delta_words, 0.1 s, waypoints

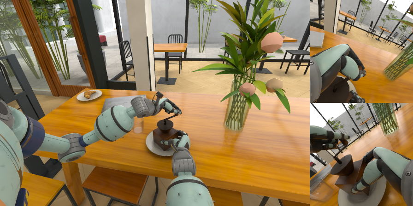R 48 497 534, -54 40 74, 81 0 59, 85, tips 15 -1 126, 21 99 126, 4 99 126, -13 94 122. L 92 396 600, 82 57 3, 4 0 -100, 0, tips 16 -38 123, 17 -54 125, 6 -44 72, -10 -40 63. Camera 561, -3 50 87, 100 5 0

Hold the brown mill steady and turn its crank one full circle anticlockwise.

R right 0 tipaway 1 open 1t500499500i500501500m500501500r500501500 L left 8 up 24 near 1 tipaway 0 open 5t498509500i499489499m500500499r500500500
